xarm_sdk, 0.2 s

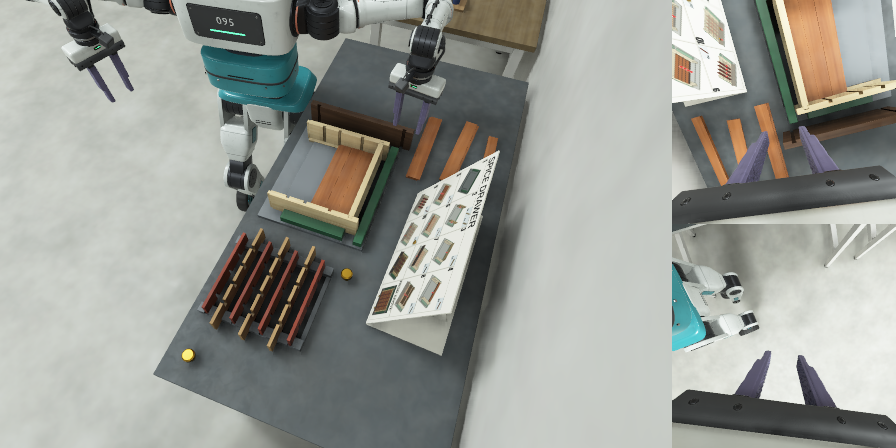R 328 -272 198, 0 0 -100, 87 -50 0, 47. L 224 520 156, 0 -1 -100, -25 -97 1, 56. Base. Camera 1073 516 1021, -49 -11 -86, -23 97 0
right.set_servo_cartesian([327.9, -272.1, 198.0, -179.9, 0.0, 60.1])
right.set_gripper_position(315)
left.set_servo_cartesian([224.3, 520.3, 155.6, 179.7, -0.1, -14.6])
left.set_gripper_position(371)
base.move(0.0, 0.0, 0.0)

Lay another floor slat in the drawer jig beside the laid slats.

right.set_servo_cartesian([327.7, -272.1, 198.6, -180.0, 0.0, 60.1])
left.set_servo_cartesian([192.0, 552.7, 147.6, 180.2, 0.2, -11.6])
